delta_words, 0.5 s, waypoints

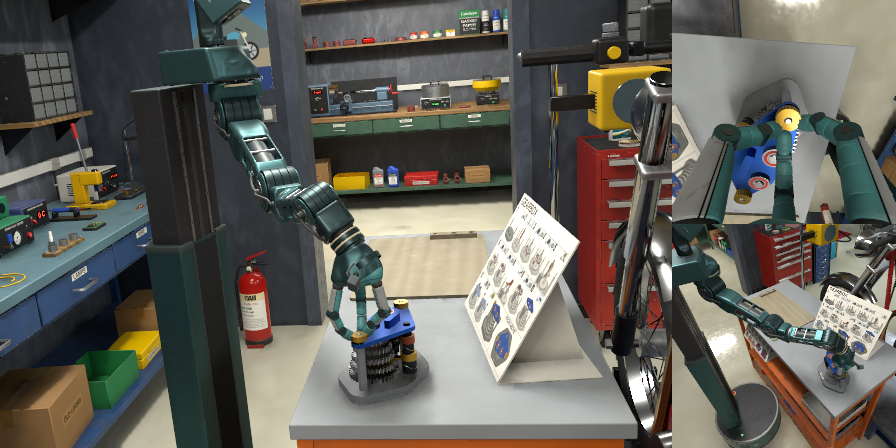R 4 504 1229, 0 100 1, -83 0 57, 8, tips 0 -12 148, 21 12 151, -1 1 144. Base. Camera 633, -2 24 97, 100 9 0

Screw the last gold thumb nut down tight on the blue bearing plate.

R right 2 near 3 cw 20 close 8t500511495i475486488m508496495 B500500500
